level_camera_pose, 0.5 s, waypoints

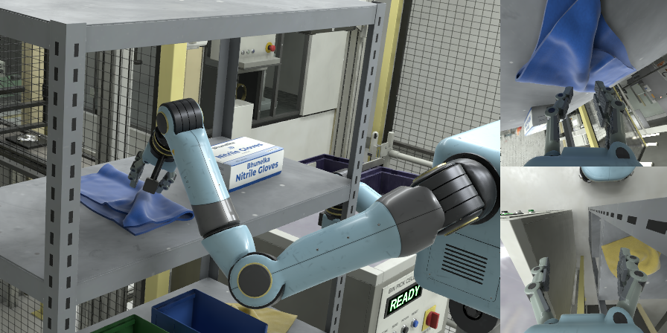R 302 905 2001, 0 100 0, -64 0 -77, 104. L -149 568 1577, -27 76 59, -94 -35 2, 38. Camera 2004, 3 31 95, 100 -10 0
R575726750500600500436500423104 L463642644473576559406465502038

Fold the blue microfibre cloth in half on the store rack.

L467645641462567563418444510014
